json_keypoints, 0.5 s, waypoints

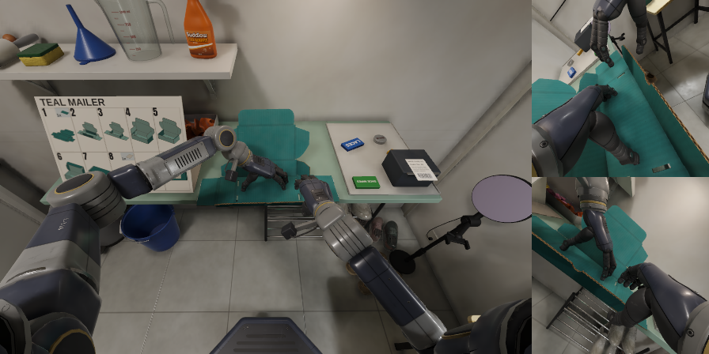R 469 -107 51, 42 7 -91, 89 15 43, 60, tips 15 10 124, 21 85 125, 4 85 125, -12 86 121, -27 88 109. L 543 8 9, 1 1 -100, -8 100 1, 96, tips 15 19 119, 21 -116 118, 1 -120 116, -13 -118 115, -28 -115 95. Base. Head 0 49. Camera 110 0 563, 66 0 -75, 0 -100 0
{"right": {"points": [419.0, -115.5, 159.3, 433.4, -113.1, 33.6, 505.3, -101.2, 67.8], "thumb": [14.6, 9.8, 124.4], "index": [21.4, 85.3, 125.3], "middle": [4.1, 85.2, 124.9], "ring": [-12.5, 86.0, 121.1], "little": [-27.1, 88.1, 108.8]}, "left": {"points": [542.5, 6.8, 128.6, 538.7, 66.1, 9.3, 548.2, -49.5, 8.0], "thumb": [14.9, 18.8, 119.1], "index": [20.6, -115.9, 118.0], "middle": [1.3, -119.6, 116.3], "ring": [-12.6, -118.1, 115.0], "little": [-28.3, -114.5, 94.5]}, "base": [0.0, 0.0, 0.000], "head": [-0.001, 0.851]}

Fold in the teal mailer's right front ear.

{"right": {"points": [432.5, -152.1, 155.5, 449.7, -147.9, 29.9, 520.7, -131.0, 66.9], "thumb": [14.7, 8.8, 124.4], "middle": [4.1, 85.1, 124.8], "ring": [-12.4, 85.4, 121.1]}, "left": {"points": [540.6, 5.0, 120.2, 536.2, 67.4, 2.5, 544.6, -48.2, -1.9], "thumb": [15.5, 17.0, 119.9], "index": [21.3, -114.6, 118.6], "middle": [3.6, -117.0, 118.1], "ring": [-12.6, -118.3, 115.2], "little": [-28.3, -115.0, 95.0]}}
